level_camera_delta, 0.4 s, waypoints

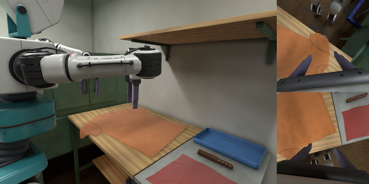R -26 228 762, 0 100 0, 31 0 -95, 96. L -342 242 1022, 0 100 0, -100 0 8, 97. Base. Camera 1257, 1 21 98, 100 -3 0

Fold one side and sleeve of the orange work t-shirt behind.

R533539499500524500496 L499536525501477500495
